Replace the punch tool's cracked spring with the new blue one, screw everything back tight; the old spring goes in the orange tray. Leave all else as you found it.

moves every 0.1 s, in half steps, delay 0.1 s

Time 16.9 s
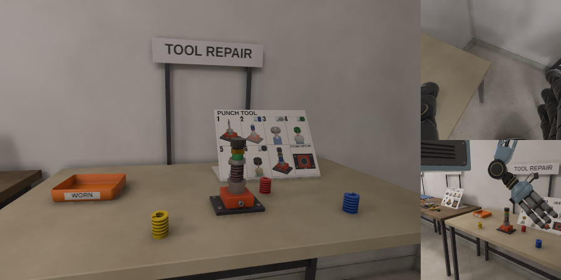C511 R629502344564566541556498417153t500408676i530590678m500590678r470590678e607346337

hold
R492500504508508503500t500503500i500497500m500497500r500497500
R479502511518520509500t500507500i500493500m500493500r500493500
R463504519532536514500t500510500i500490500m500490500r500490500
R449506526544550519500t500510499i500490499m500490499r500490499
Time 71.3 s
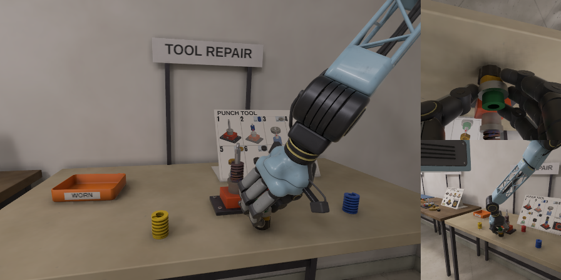C511 R533565371480586547406497466040t500471675i530522676m500534679r470521676e622419353

hold
Rt500507498m500489497
Rt500502499m500496499
R500498500t500499500m500501500
Ri500501500r500501500
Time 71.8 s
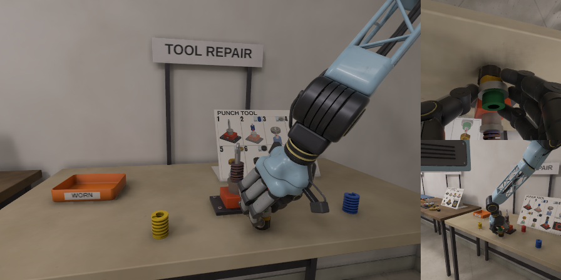C511 R533565371480586547406497466042t500470675i530522676m500535679r470521676e622419353

R500494500t500499500i500502500r500502500
R500478500t500499500m500501500
R498458503t500499500i500502500r500502500
R489438517t500495500i500506500m500504500r500505500
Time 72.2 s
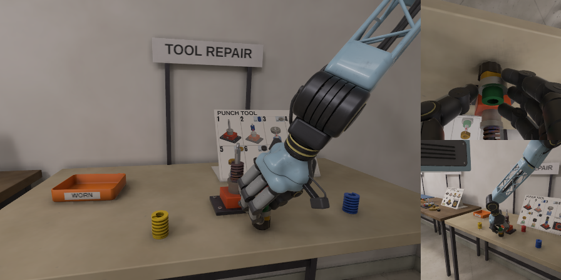C511 R532561371479586547406497466044t500469676i530524676m500536679r470523676e622415353

R482426537t500492500i500514501m500506499r500512501
R474430553t500492500i500513501r500513501
R472442562t500494500i500509501m500502499r500510501
R474456556m500499500r500506501
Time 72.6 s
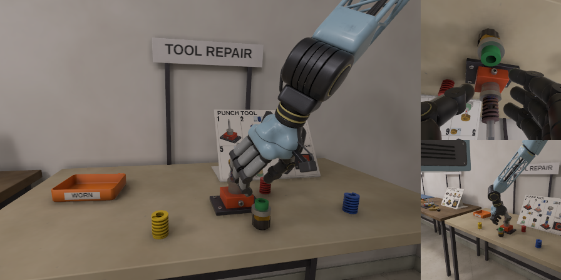C511 R528547381480586548406497466057t500461676i530537677m500541678r470535677e617400354

R481468541m500498500
R491484521m500498500
hold
R500500500502500501500
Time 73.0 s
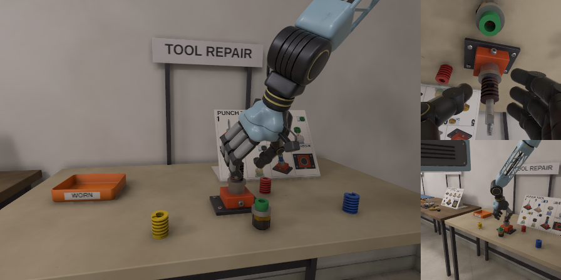C511 R525542387480586547406497466057t500460676i530538678m500539678r470538678e614395354

hold
hold
R495508516
R489516534
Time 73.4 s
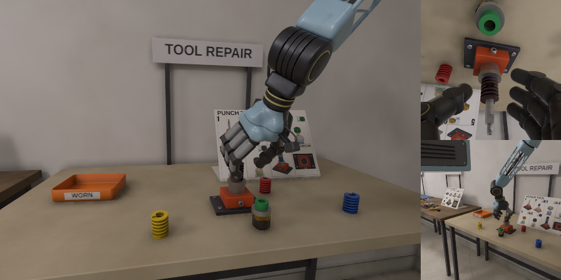C511 R525543388479585548406496466056t500460676i530538678m500539678r470538678e614396354

R484520543
R485520542t500501500i500499500m500498500r500498500
R489514534i500500501m500499500r500499500
R492508524t500504500i500499500m500498500r500498500
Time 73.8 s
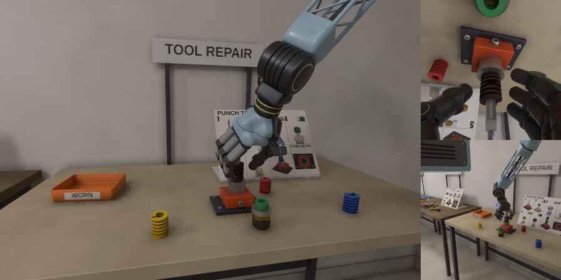C511 R521547397479585548406496466055t500460676i530537678m500538678r470537678e609399355

R495504514t500501500i500499500
Rt500501500
Rt500505499i500496499m500496499r500496499
Rt500503500i500497500m500497500r500497500
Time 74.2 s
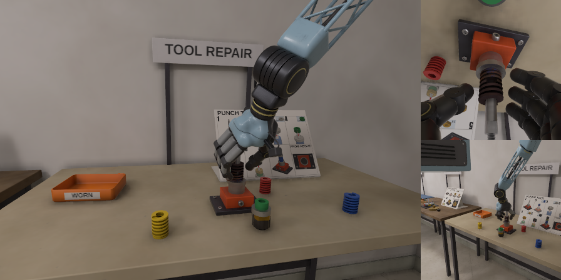C511 R521548398479585548406496466051t500462676i530536678m500537678r470536678e608399356

Rt500506500i500495500m500494500r500494500
Rt500507501i500493501m500492501r500492501
Rt500510500i500490500m500490500r500490500
Rt500511500i500489500m500489500r500489500
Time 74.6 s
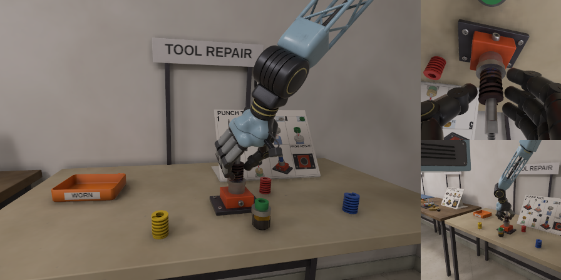C511 R521548398479585548406496466036t500470676i530529678m500528679r470527678e609399356

Ri500488500m500497500r500489500
Rt500502499i500501500m500497499r500500499
Rt500505497i500502499m500494497r500501499
Rt500509496i500501498m500490496r500500498
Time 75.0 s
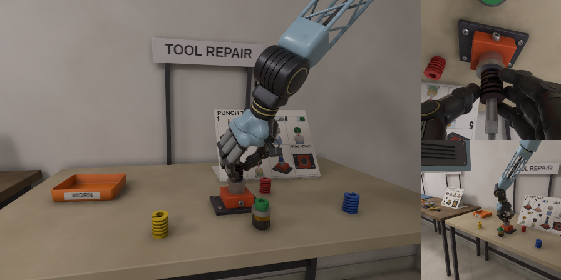C511 R521548398479585548406496466034t500472676i530523678m500529679r470521677e609399356

Rt500511496m500491497
Ri500497499m500490498r500497499
hold
hold
R500492500m500489497
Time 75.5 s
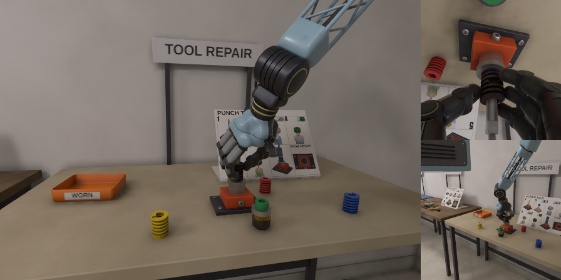C511 R521548398479585548406496466032t500474675i530520676m500529679r470519676e609400356

R500482500
R498466499
R498452499
R500444497
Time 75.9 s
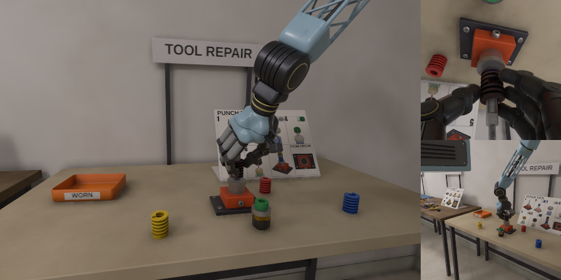C511 R521543398479585548406496466032t500474675i530520676m500529679r470518676e609394355

R500442497
R500438500
R500436500
R502436501
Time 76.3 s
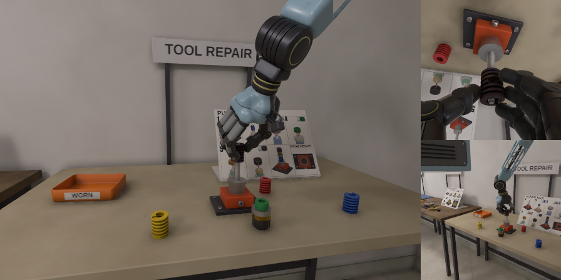C511 R521531398479585548406496466032t500474675i530520676m500529679r470518676e609381352

R499438502
R490442503
R478448503
R444466510500496500500
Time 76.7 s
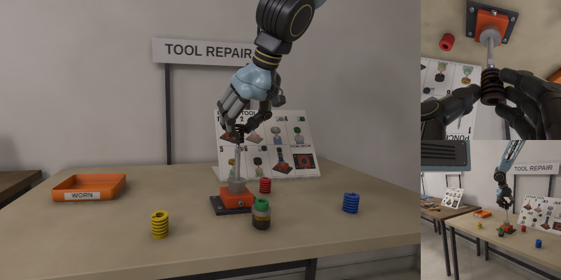C511 R520518399479585548406496465032t500474675i530520676m500529679r470518676e607370349

R414484520501494498500
R394496522501492498500
R389498523502492501500
R392496522502492501500
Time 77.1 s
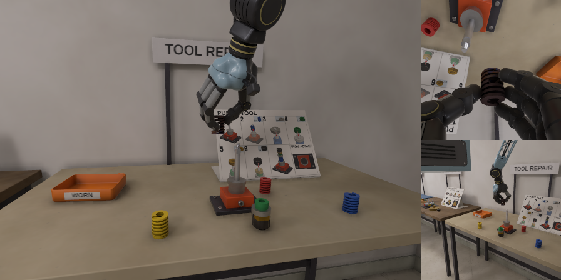C511 R501515403477585547408497461032t500474675i530520676m500529679r470518676e590370350

R396494523502492501500
R392494525502492501500
R391492530502494501500e422526500
R390490528502494501500
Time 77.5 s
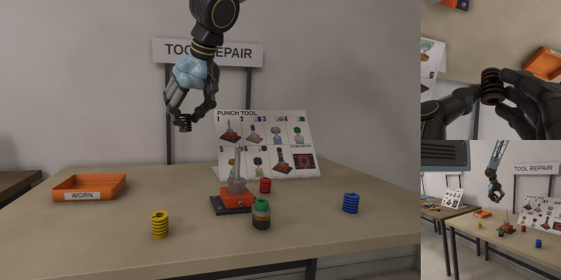C511 R478514408474585546410497456032t500474675i530520676m500529679r470518676e571374350

R392490525503492502500
R390494524504492501500e425538493
R391494527504492501500e429548493
R392496525502492501500t500508498m500487496e432554493
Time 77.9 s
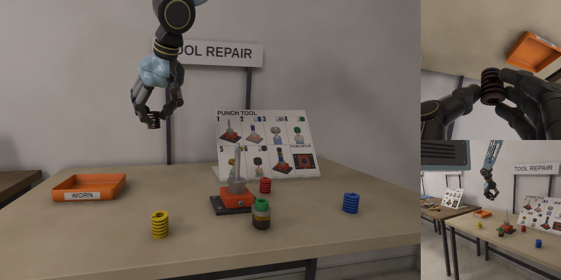C511 R454513414471584546413497451032t500474675i530520676m500529679r470518676e555383349

R395494525502492501500e436556491
R394494526503492502500e433564489
R396496531503492502500e430574486
R401498527503494502500e432572480
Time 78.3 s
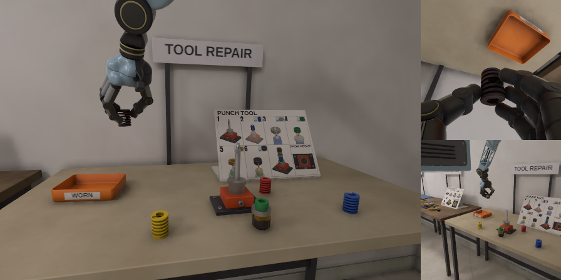C511 R430512419469584545416497446032t500474675i530520676m500529679r470518676e540397346

R409500520503494502500
R426500514503494502500
R446498511
R473496509
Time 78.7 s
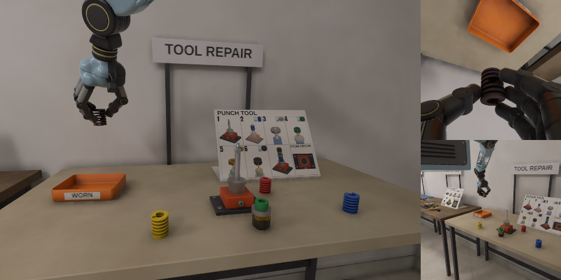C511 R412513423466583543418497442032t500474675i530520676m500529679r470518676e528410341

hold
hold
hold
hold
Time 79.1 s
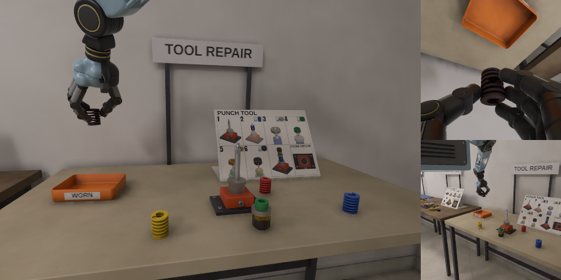C511 R410512424466583544418497443032t500474675i530520676m500529679r470518676e527411340

hold
R502502501
R502510501e503514500
R501524498e505524504
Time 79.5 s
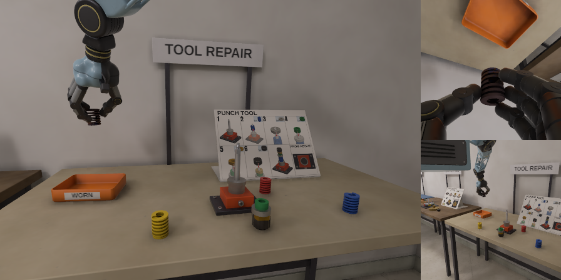C511 R410513424466583544418497442032t500474675i530520676m500529679r470518676e527412340

R501536498e502534501
R500540500e498538499
R501544498e500544500
R500542500e500542500
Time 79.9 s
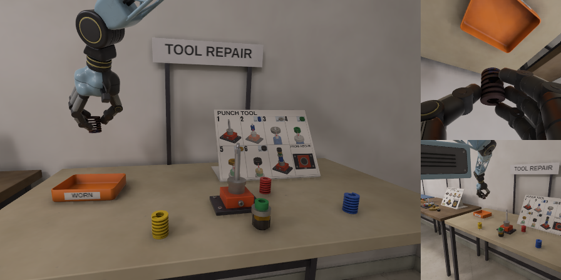C511 R410521424466583544418497442032t500474675i530520676m500529679r470518676e526421340

R502540501e502540501
R501540498e502540501
R501538498e502540501
R500540500e500540500
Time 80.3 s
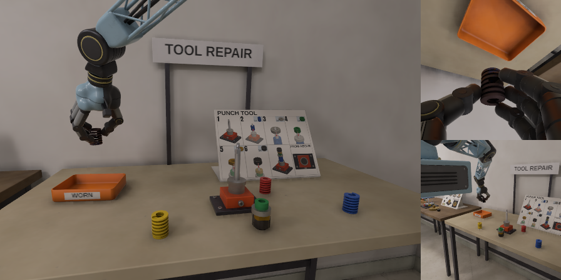C511 R410530424465583544418497442032t500474675i530520676m500529679r470518676e527430340

R500540500e500542500
R501542498e502542501
R503542500e502542501
R502540501e502540501
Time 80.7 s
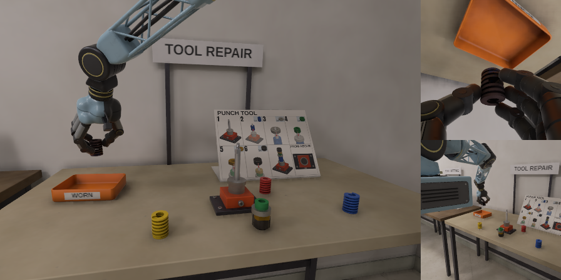C511 R410540424466583544418497442032t500474675i530520676m500529679r470518676e527439340

R500540500e500542500
R501540498e502542501
R501538498e502540501
R500530500e503534502
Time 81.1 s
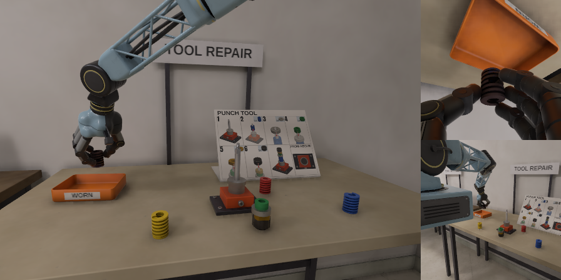C511 R410549424466583544418497442032t500474675i530520676m500529679r470518676e527448340

R500518500e504524501
Re503506502
hold
hold
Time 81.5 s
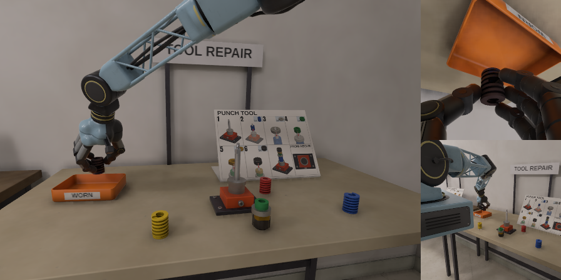C511 R410552424465583544418497442032t500474675i530520676m500529679r470518676e527451340

hold
hold
R502514501
R503530502
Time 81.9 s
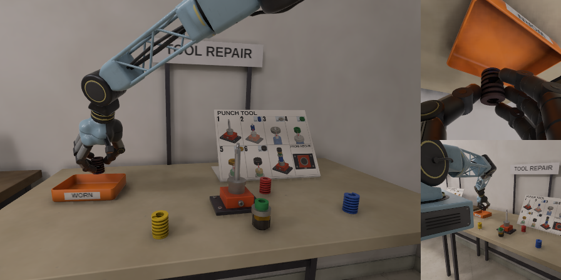C511 R410553424465583544418497442032t500474675i530520676m500529679r470518676e527452340

R503546502
R503548502
R503540500
R502530501
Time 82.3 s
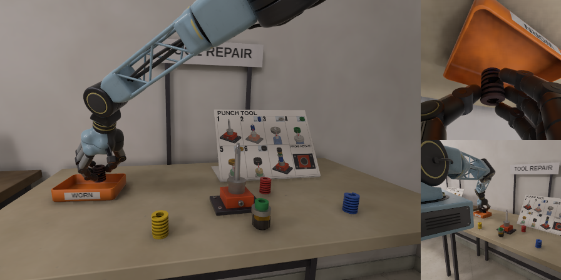C511 R410562425466583544418497442032t500474675i530520676m500529679r470518676e525459339

R499522502
R498520499
R498512499
hold
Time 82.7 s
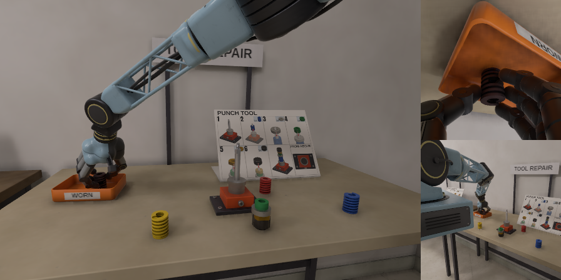C511 R410567425465583544418497442032t500474675i530520676m500529678r470518676e523463338

hold
Rt500506498m500490497
R500502497t500502499m500497499
Rt500499500m500501500
R500498497i500501500r500501500
R502480497t500499500i500502500m500501500r500502500
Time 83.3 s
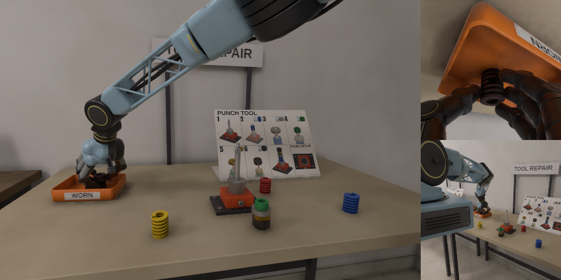C511 R410567425465583544418497442034t500473675i530520676m500530678r470518676e523462338

R506458495t500499500m500501500
R524440486500502500500t500497500i500504500m500503500r500504500e538428527
R545438471500504500500t500493500i500509501m500506500r500510501
R565450462498506499500t500490500i500513501m500508499r500514501
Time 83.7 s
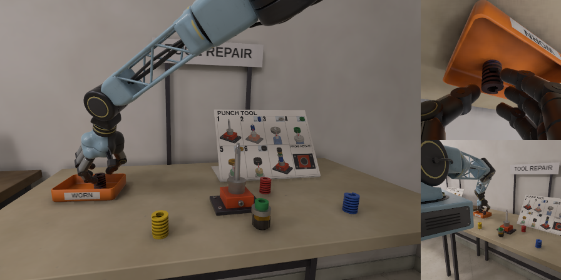C511 R413558422466582545418497443039t500471675i530523676m500532678r470522676e530447342

R577464453498508499500t500490500i500513501m500508499r500514501
R588472449498510499500i500509501m500504500r500510501e559400512
R593470448497510498500i500505501m500501500r500506501e559406508
R596470451496510499500m500499501e560412504
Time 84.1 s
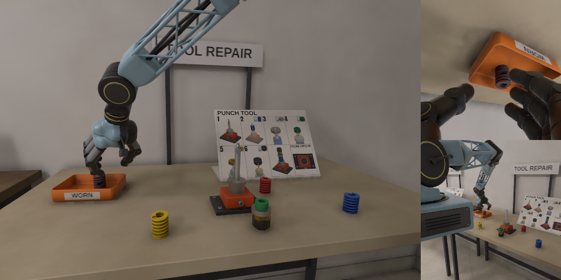C511 R430550412468582547414497448056t500461676i530537678m500540678r470536678e542425345

R596472451497512498500m500498500e558418500
R598476449497512498500i500501500m500499500e560426498
R599478447497510498500e561432496
R602484450498510499500e564442496
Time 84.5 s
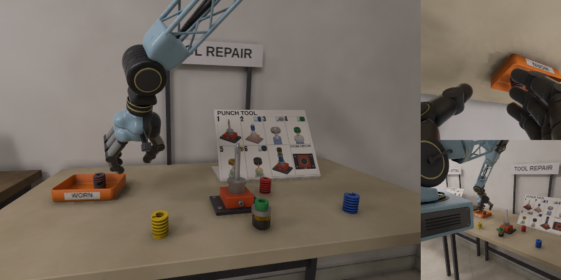C511 R450544402472583549411496455056t500460675i530538678m500539678r470538678e555409344

R604490454498512499500e562452498
R606496458497512498500e564460499
R606498461497510498500
R607498466498510499500
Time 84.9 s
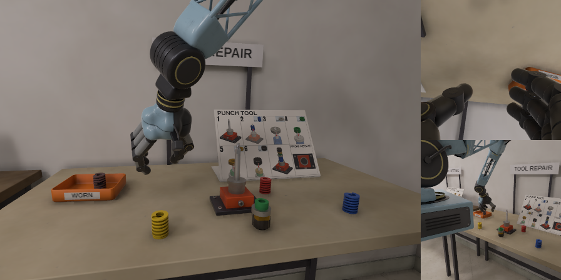C511 R473542392476583550407496462056t500460675i530538678m500539678r470538678e569399344

R608500468498512499500
R610498472498512499500
R609498473498510499500
R611498477498510499500
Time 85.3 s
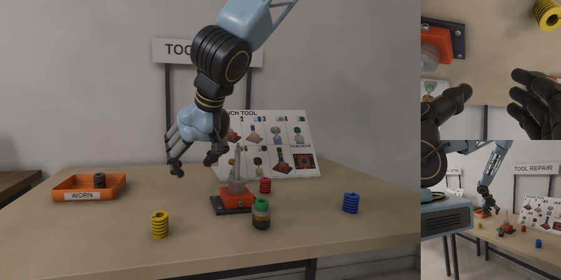C511 R496542386480583551405496470056t500460675i530538678m500539678r470538678e585393343

R612500483498512499500
R614500490498512499500
R615498492498510499500
R612500496498510499500
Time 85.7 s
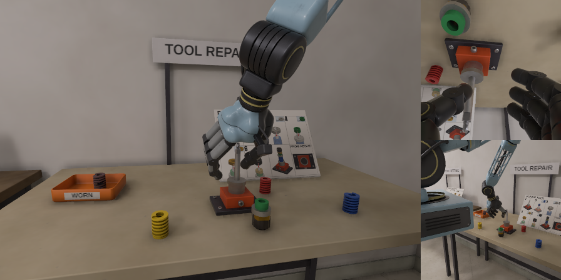C511 R520541382485584552403496477056t500460675i530538678m500539678r470538678e601389340

R607504499497510500500
R607508502498510499500
R612510503498512499500
R614516507498512499500
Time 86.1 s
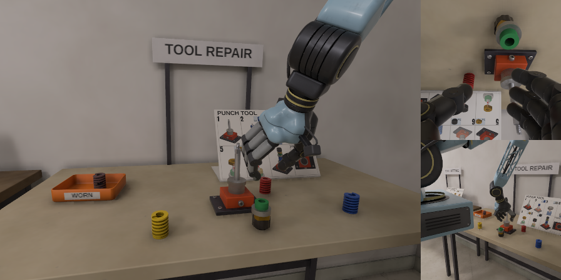C511 R543542382489584552401496485056t500460675i530538678m500539678r470538678e618388336

R614522510500510500500
R613524514500510500500
R612524516500510500500
R609526516498510499500
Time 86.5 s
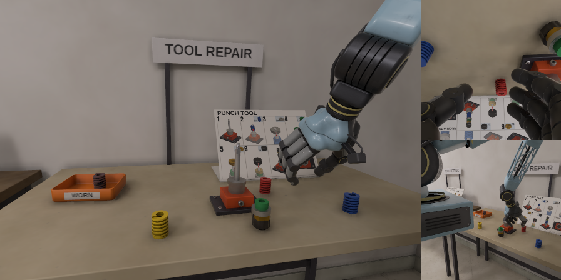C511 R568547385493585553400496492056t500460675i530538678m500539678r470538678e635390332

R607532515498512499500
R601530513500510500500
R594526512500508500500
R577520511500508500500
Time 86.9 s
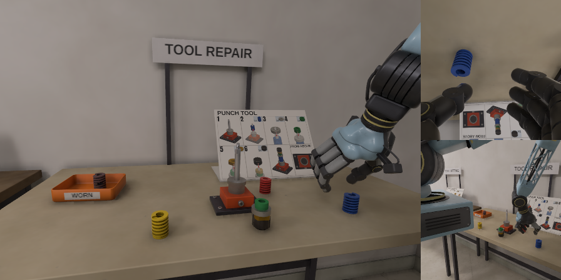C511 R590553388497585552400496500056t500460675i530538678m500539678r470538678e649395327

R557518511500506500500
R532512507500504500500
hold
hold
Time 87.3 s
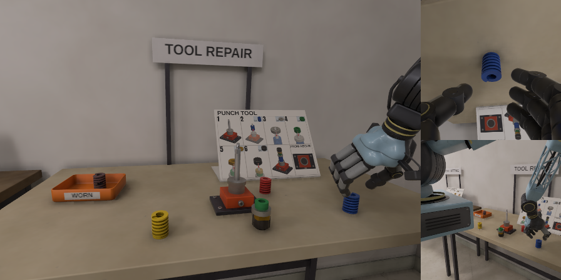C511 R601556390498585552400496503056t500460675i530538678m500539678r470538678e654397326

hold
R498518506e489514514
R495536509t500501500i500498500m500498500r500498500e490532523
R495544509498500499500i500499500m500499500r500499500e501544521
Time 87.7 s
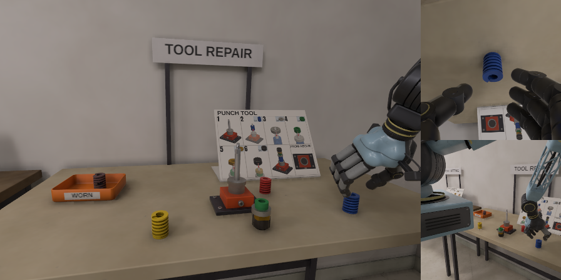C511 R601559391498585552400496504056t500460675i530538678m500539678r470538678e652400328

R499542504t500505500i500498500m500497500r500498500e507544518
R500534500t500502500i500498500r500498500
R499526502t500503500
R500514503t500507498i500495499m500496499r500495499
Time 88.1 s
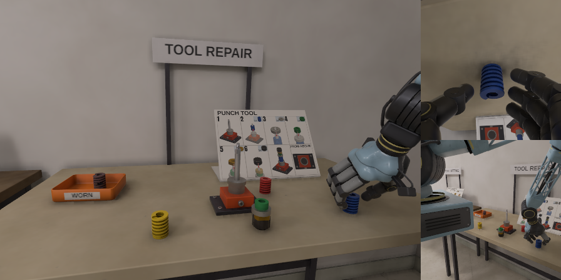C511 R600567392499586552400497504051t500462676i530536678m500536678r470536678e654408331

Rt500501500i500499500m500499500r500499500
Rt500499500
Rt500499501i500499500m500499500r500499500
Rt500504501i500495500m500495500r500495500
Rt500508500i500492500m500492500r500492500
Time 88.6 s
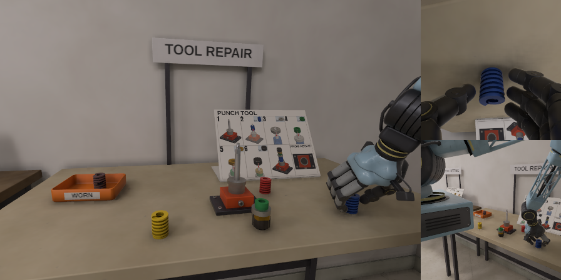C511 R600568392499586552400497504047t500464675i530534678m500534678r470534678e654409331

Rt500511500i500490500m500490500r500490500
Rt500512500i500489500m500489500r500489500
Rt500504500i500489500m500501500r500489500
Rt500502499i500501500m500498499r500501500
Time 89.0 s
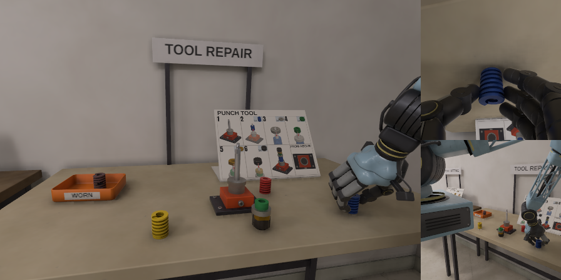C511 R600568392499586552400497504033t500472676i530523678m500528679r470522678e654409331

Rt500505497i500502499m500495498r500502499
Rt500509497i500501499m500491498r500501499
Rt500510497m500491498r500498499
Rt500510497i500497499m500490498r500497499
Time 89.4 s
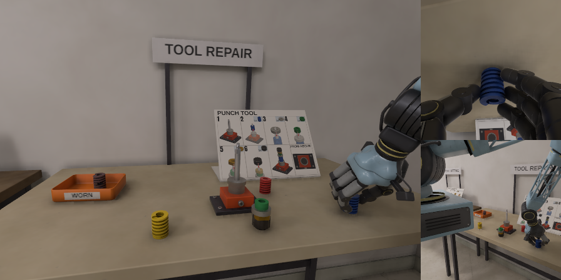C511 R600568392499586552400497504032t500474675i530522677m500529678r470522677e654409331

Rt500510497m500489497r500497499
Rm500488497
hold
Ri500499500
R498498499
R496484499
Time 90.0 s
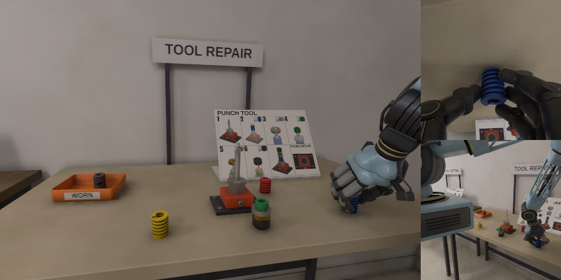C511 R600568392499586552400497504032t500475675i530519676m500530679r470519676e654409331

R489468501
R478456503500498500500
R462452503500494500500
R442448503500490500500
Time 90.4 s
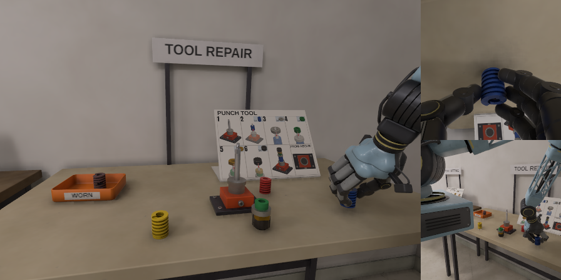C511 R597561392498586552400497503032t500475675i530519676m500530679r470518676e650401330

R428442505500488500500
R419436510500488500500e428438502
R415436512500488500500e422436500
R413436508500488500500e422440496
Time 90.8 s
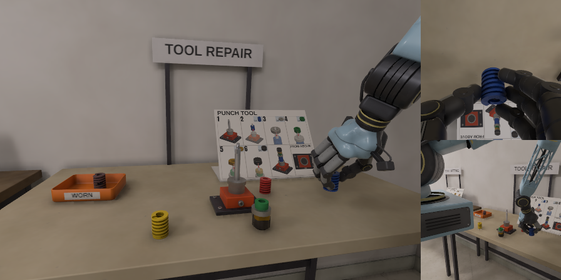C511 R579547394493585552400497493032t500475675i530519676m500530679r470518676e636389330

R414436504500488500500
R415436505500488500500
R414436510500488500500
R414438510500486500500
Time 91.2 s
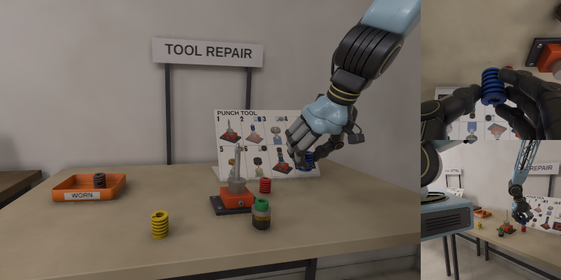C511 R562536395490585551401497485032t500475675i530519676m500530679r470518676e620377328

R415438508500486500500m500486496
R420438509500488500500
R419442510500488500500e414450471
R416446511500488500500
